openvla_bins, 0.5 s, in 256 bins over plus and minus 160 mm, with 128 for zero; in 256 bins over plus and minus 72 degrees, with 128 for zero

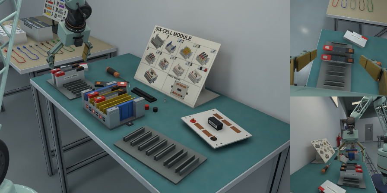R -381 -170 1505, -31 59 75, 78 -29 56, 166. Camera 668, 0 -89 -46

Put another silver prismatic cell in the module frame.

128 149 139 128 127 128 240
